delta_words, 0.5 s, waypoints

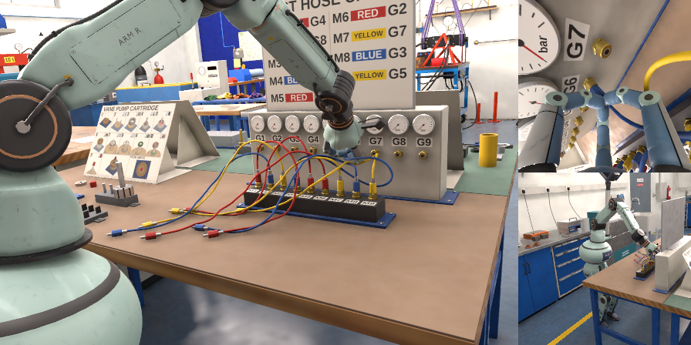R 211 255 1074, 22 72 66, -55 65 -52, 2, tips 0 -8 130, 10 2 134, -9 2 134. Base. Camera 1179, -2 25 97, 100 9 0

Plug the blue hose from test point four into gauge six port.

R left 1 away 1 tipaway 0 open 20t500488503i508508498m492508498 B499500500
